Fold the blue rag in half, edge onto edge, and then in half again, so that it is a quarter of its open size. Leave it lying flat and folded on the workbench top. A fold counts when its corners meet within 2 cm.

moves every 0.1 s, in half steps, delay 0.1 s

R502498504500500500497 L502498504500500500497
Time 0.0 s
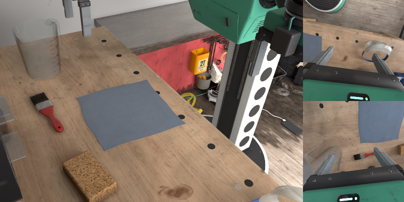C538 R457582427500600500553500415110e444538520 L559578357500600500553500415110e651539363

R504500502500494500500 L493500508500506500500
R508504501500486500490 L479504513500514500490
R518512499500472500500 L454510523500530500500
R530518496500456500490 L425518535500550500490
R536522495500444500500 L407524543500564500500
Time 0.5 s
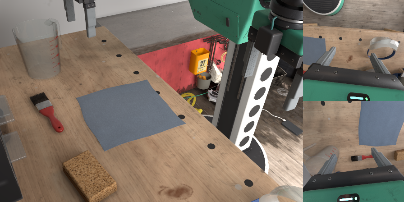C538 R459584426500600500565500424088e444539519 L553580360500600500539500408088e647532363

R537524493500440500490 L402528547500566502490
R537524493498440500500e503516482 L402528549502566502500
R539524493498440500490e503516484 L404526547502568502490
R538524495500442500500e506514478 L404526547500568502500
R538524495500442500490 L405526545500566502490
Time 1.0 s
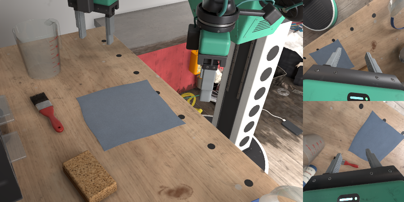C538 R469591424500600500595500469067e445544515 L527587371501600500480500402067e620513362

R537526493500442500500 L407530543502566502500
R537532493500440500495 L411536544502566502495
R530550494500442500500 L423554539502564502500
R524570498500446500500 L438576530500562502500
R518588499500454498500e499550492 L459594519500552504500
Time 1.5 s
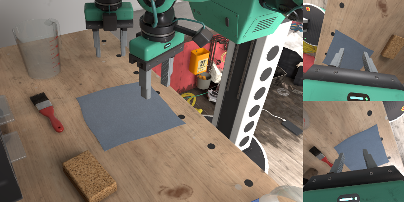C538 R478601422500600500598500521052e446550510 L504599381501600500429501430052e591511362

R510592501500464498500e498550496 L481602511500540502500
R504578502500474500500e498544500 L496586504500528502500
R502552504500484500500e500528498 L500556502500518502500
R502524504498492500500e498516502 L502526502
R500506504 L502508502e494512496
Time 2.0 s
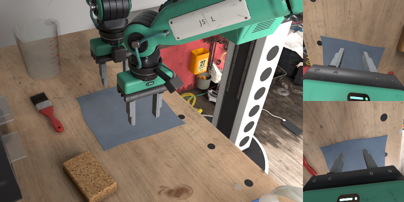C538 R479621421501600500589499546052e446561509 L500620382500600500411500454052e579520359

Le496508498
L502500502500502500500
hold
L502498502500500500500
hold
hold
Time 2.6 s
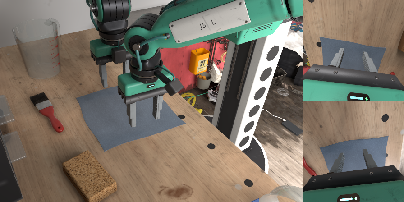C538 R479621422501600500589500546052e445562509 L500621382500600500411500454052e579522358

L500496504
R502498504
L502496504
R502496504 L502496504
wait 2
R500502504 L500500502
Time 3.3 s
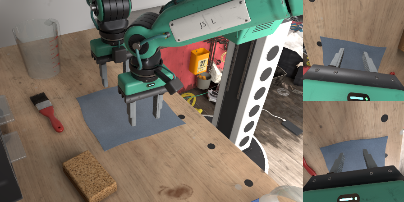C538 R479621422501600500589500546052e445562509 L500621383500600500411500454052e579521358

R500510506 L500508502
R497518510 L502518502
R497528514 L502528502
R497532514 L502534502
R497528510 L500528502
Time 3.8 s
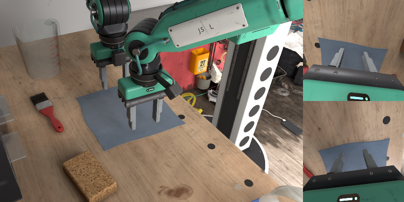C538 R479624423500600500589500546052e445564511 L500623383500600500411500454052e577523358

R498518506 L502516502
R500512504 L502508502
R502506502 L502504502
R502506502 L500504502
hold
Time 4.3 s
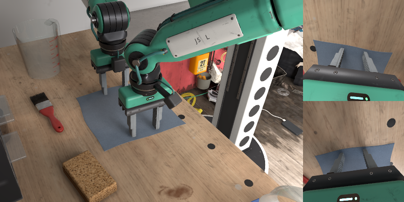C538 R478629424500600500589500546052e444567511 L501629383500600500411500454052e576525358

L500502502
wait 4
L500502502
R502504502 L500504502
L502504502
hold
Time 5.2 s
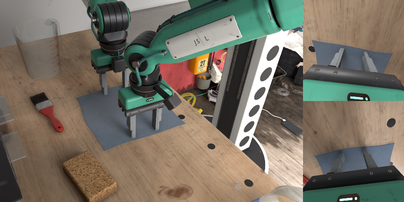C538 R478629424500600500589500546052e444567511 L500630383500600500411500454052e575525358

hold
R500504502500500500491 L502504502500500500492
L500504502
R500504502502502500493 L500504502500500500492
R498504502 L498504500
R496504500500500500493 L498504500500500500492
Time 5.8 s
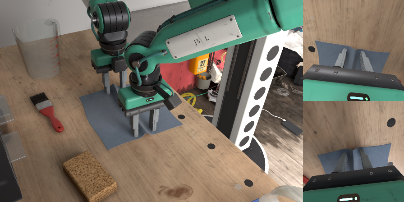C538 R478629424500600500589500546036e445567511 L500630383499600500411499454037e575525358

hold
R496504502500500500493 L498504502500500500493
L498504500
R496504502500500500492 L498504500500500500493
R496504500 L498504500
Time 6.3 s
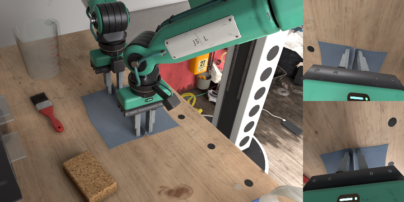C538 R478629424500600500589500546022e445567511 L500630382499600500411499454022e575525358

R496504500500500500495 L498504500500500500494
L498504500
R498504502500500500495 L498504500500500500495
R496504502500500500495 L498504500500500500495
R496504502
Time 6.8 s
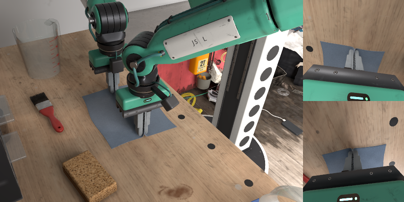C538 R477629423500600500589500546003e445567511 L499630382499600500411499454003e574526358

R496504502 L498504500
R496504502
hold
hold
R498502502 L500502502
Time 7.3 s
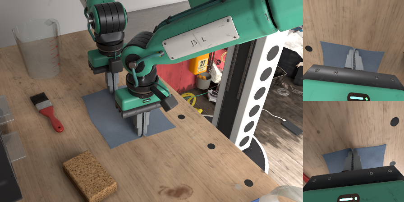C538 R477629423500600500589500546003e445567511 L499630382499600500411499454003e574526358

R496494502500500502500 L498494502498500502500
R494482502498500504500 L496482502496500504500
R492456501495500510500 L494456502495500508500
R490436501493500514500 L492434501493500514500
R486426501491500517500 L486426501491500517500
R478428500488500521500e497446512 L476430500489500519500
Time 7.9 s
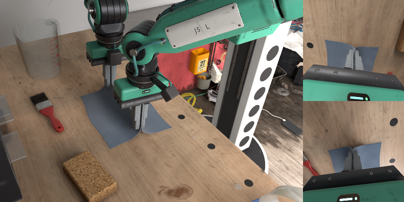C538 R475622423494600497589506546003e444562512 L497622381494600497411493454003e578521359

R460436497486500527500 L460436497486498525500
R444446496484500533500 L444444496484500533500
R434456495481500537500 L434456495481500537500
R434464495481500537500 L432464495481500537500e481490511
R448476496486500529500 L446474496486500529500e484504503
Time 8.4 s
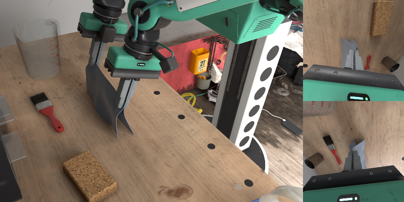C538 R463606421469594484583535543003e443550516 L485607380469594484417465457003e581513362

R468484498491500517500 L466484500491500519500e490512495
R486492499495500508500 L486492501e492512495
R496496502
R500498502500500502500 L502498502
hold
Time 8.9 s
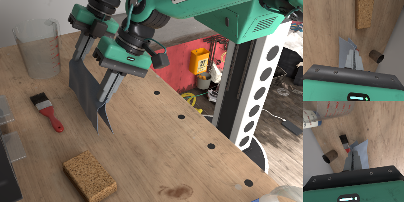C538 R455602420456587477577550540003e443547519 L477603379456587477423450460003e579514362

hold
hold
hold
hold
hold
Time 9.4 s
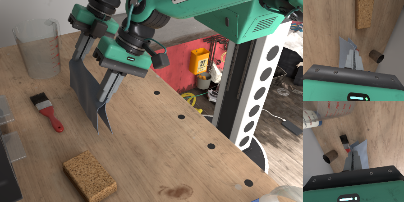C538 R455602420455587477577550540003e443547518 L477603379456587477423450460003e579514362

hold
hold
hold
hold
hold
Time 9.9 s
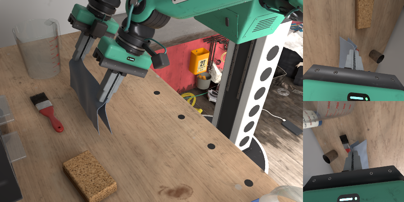C538 R455602420455587477577550540003e443547518 L477603379456587477423450460003e579514362

hold
hold
hold
R504512504498500502500 L504512504498500504500
R510526507498500504500 L508526507496500506500
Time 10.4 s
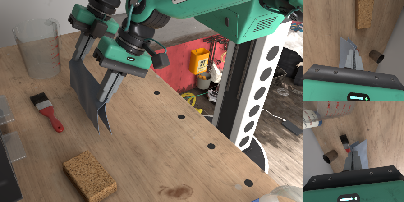C538 R455602420455587477577550540003e443547518 L477603379456587477423450460003e579514362

R519542513496500506500 L517542509495500508500
R533548518495500508500 L529546514
R546542525 L546542523498500504500
R558530530e503510490 L558530530e519524483
R562522535 L564522533
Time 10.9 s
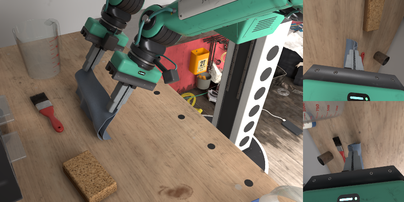C538 R460612423452584475575554538003e442552517 L481613381452584475425446462003e580518360

R566518535 L566518533
R566518535502500498500 L566518535
R564520537 L566520535500498498500
R562524535502500496500 L564524533500498496500e517522487
R560526532 L560526530502500496500
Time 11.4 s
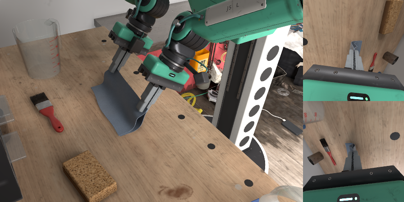C538 R478619432452584475575554539003e444554514 L500619391452584475425446461003e587522356

R554528530502500496500e507516480 L552528528502500496500
R546528525502500494500 L544528523502500494500
R529522520 L531522518
R517514513 L517514511
hold
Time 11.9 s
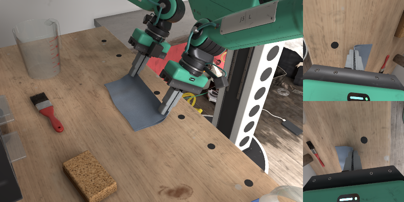C538 R491626439455586477577551539003e445559510 L512627398455586477424449460003e589528354

hold
L502498502
hold
R500498502500500498535 L502498502500500498535
R500492502 L502492502
R502488504500500500530 L502486502498500500536
